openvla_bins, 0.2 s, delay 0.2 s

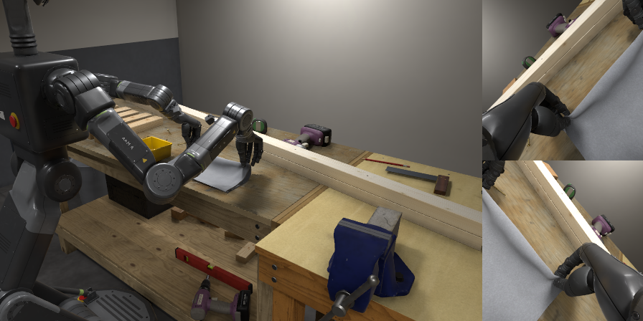R 13 6 1302, 0 92 40, 36 -38 86, 0, tips 16 36 125, 22 51 126, 9 51 127, -13 47 121, -28 49 109. L -186 -59 1455, 1 92 40, -85 22 -49, 0, tips 15 -38 125, 20 -53 126, 2 -50 126, -13 -47 122, -28 -49 110. Camera 1483, -1 -92 -40

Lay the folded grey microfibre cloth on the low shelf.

123 111 115 132 104 116 0 128 128 128 128 128 128 128 128 128 128 128 128 128 128 128 122 111 113 130 153 133 0 128 128 128 128 128 128 128 128 128 128 128 128 128 128 128
